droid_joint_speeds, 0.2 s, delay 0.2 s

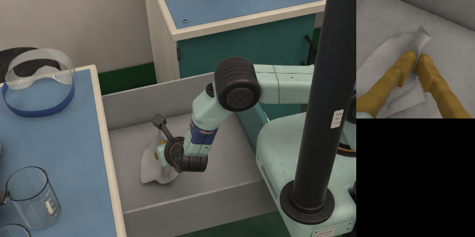R joints -79 70 93 -94 48 158, 288 320 56, 77 10 -63, 14 -99 1, 2. Torso joints 580. Camera -449 408 889, 70 -11 -71, -23 -97 -7

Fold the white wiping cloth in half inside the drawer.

[0.00, 0.03, -0.02, -0.01, 0.00, 0.02, 0.95, 0.000]
